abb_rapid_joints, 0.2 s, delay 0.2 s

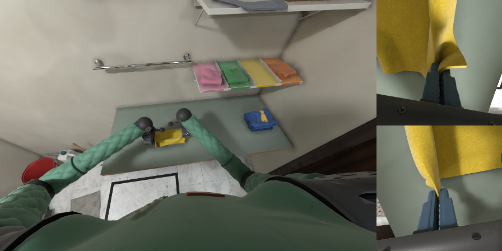R joints 12 15 -35 114 21 -114 128, 574 -52 856, -1 0 -100, 100 8 -1, 4. L joints 27 42 -57 117 46 -94 140, 559 165 836, -2 -1 -100, -98 17 2, 3. Torso joints 854. Base. Head -9 54. Camera 132 -8 1603, 57 -9 -82, -15 -99 0
T_ROB_R: MoveAbsJ [12.3,14.6,-35.0,113.8,21.3,-114.4,127.9], vmax, fine, tool0;
T_ROB_R: g_MoveTo 4.1;
T_ROB_L: MoveAbsJ [27.3,42.2,-57.4,116.9,45.9,-94.1,139.6], vmax, fine, tool0;
T_ROB_L: g_MoveTo 2.9;
Set_torso [854.4];
Set_base [0.0,0.0,0.0];
Set_head [-8.6,54.4];

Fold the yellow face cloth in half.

T_ROB_R: MoveAbsJ [23.4,16.7,-41.4,102.4,35.6,-115.7,133.7], vmax, fine, tool0;
T_ROB_R: g_MoveTo 1.9;
T_ROB_L: MoveAbsJ [29.4,40.6,-55.4,109.8,55.3,-95.8,134.5], vmax, fine, tool0;
T_ROB_L: g_MoveTo 0.6;
Set_base [-0.1,0.0,0.0];
Set_head [-8.7,54.3];
